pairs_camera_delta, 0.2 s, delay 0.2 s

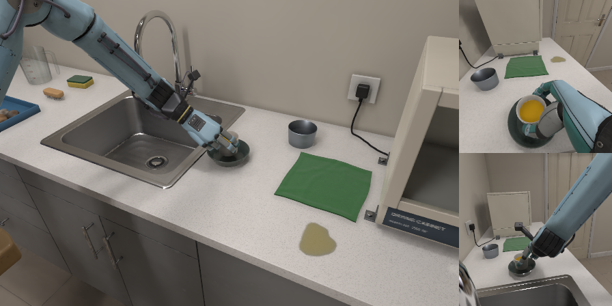R -10 -36 963, 51 41 76, 61 45 -65, 58, tips 16 10 124, 24 83 125, 6 82 125, -10 43 56, -22 42 51. Camera 600, -3 -81 -59

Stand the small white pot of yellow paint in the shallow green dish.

position x=+0 y=+10 z=+7 grip=-15 thumb thumb_x=+2 thumb_y=+18 thumb_z=-2 index index_x=-2 index_y=-9 index_z=-1 middle middle_x=+1 middle_y=-8 middle_z=-2 ring ring_x=+0 ring_y=-1 ring_z=+0 little little_x=+0 little_y=+0 little_z=+0
